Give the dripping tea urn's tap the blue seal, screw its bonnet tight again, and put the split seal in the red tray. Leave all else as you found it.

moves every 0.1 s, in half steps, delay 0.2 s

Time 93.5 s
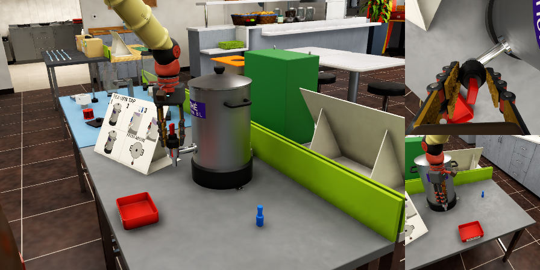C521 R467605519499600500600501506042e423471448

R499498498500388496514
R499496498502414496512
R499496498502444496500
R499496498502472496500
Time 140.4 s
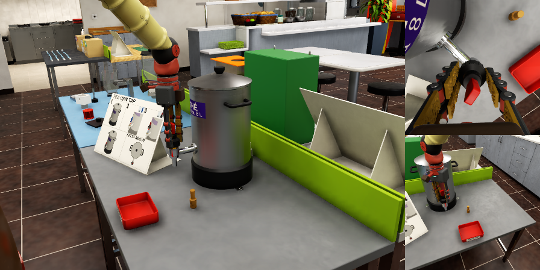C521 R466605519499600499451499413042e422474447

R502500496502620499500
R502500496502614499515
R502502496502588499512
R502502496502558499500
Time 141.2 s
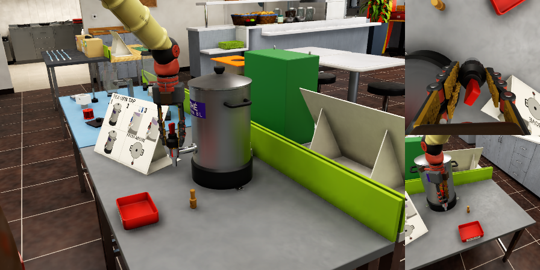C521 R467606519500600500401500513046e422474447

hold
hold
R498496497
hold
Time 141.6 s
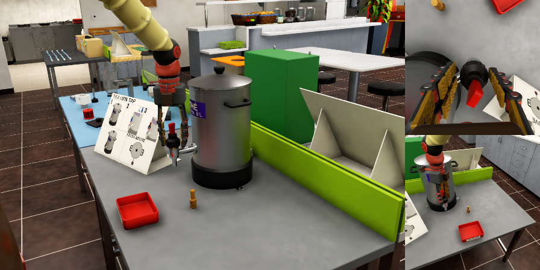C521 R467606519500600500401500514054e422473447

hold
R499496498499454498500
R499496498499408498500
R498496497499384498500
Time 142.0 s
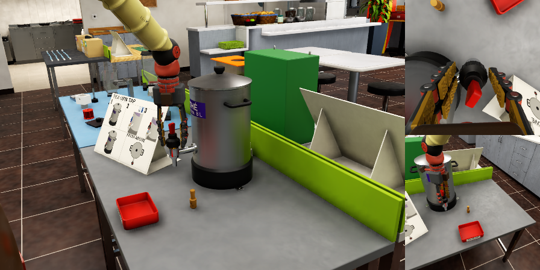C521 R467606519500600500400500503054e422474447

R500496496500382500500
R500496496500382500500
R501496497500384500500
R501496497499384498500
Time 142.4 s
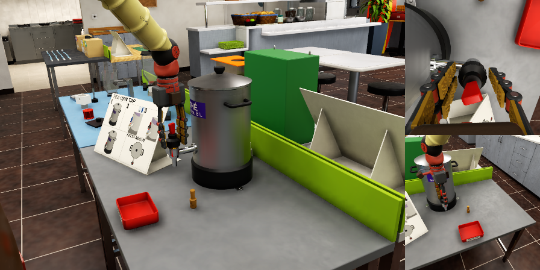C521 R467606519500600500431500428054e422473447

R501496497499384498500
R498496497499384498500
R498496497499382498500
R501496497500382500500
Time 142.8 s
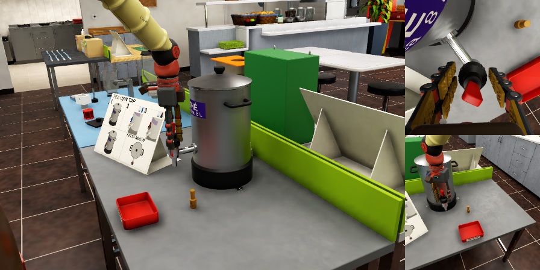C521 R467606519500600500506500400054e422473447

R501496497500384500500
R501496497499384498500
R498496497499382498500
R498496497499382498500
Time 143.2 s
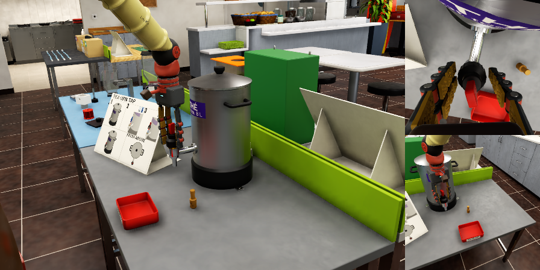C521 R467606519500600500578500438054e422473447

R501496497499384498500
R501496497499384498500
R501496497499384498500
R498496497500382500500
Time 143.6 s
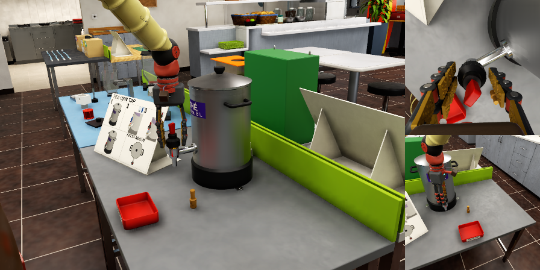C521 R467606519500600500599500517054e422473447

R498496497500388500460
R499492498499414498460
R499490498499444498460
R499490498500472500500
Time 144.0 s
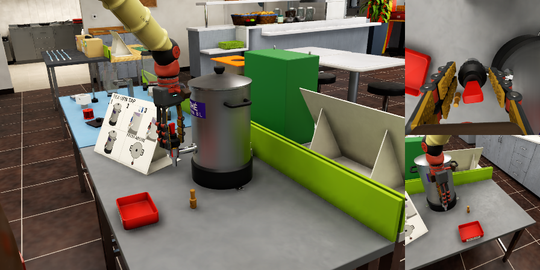C521 R467606519500600500560500580054e422473447

hold
R500496496500500500460
R500498496502508499460
R501498497502546499490
